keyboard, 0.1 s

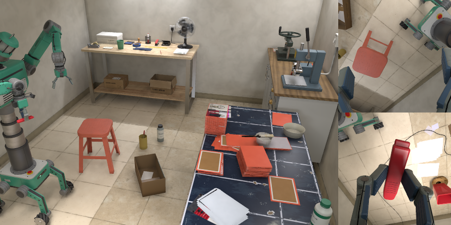R -877 867 1551, 0 100 0, 72 0 -69, 23. L -776 839 1973, -1 100 0, -80 0 -59, 116. Base. Camera 1156, 0 47 88, 100 0 0

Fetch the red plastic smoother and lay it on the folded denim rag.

R> w1 x22 L> w1 B -19 16 0.1
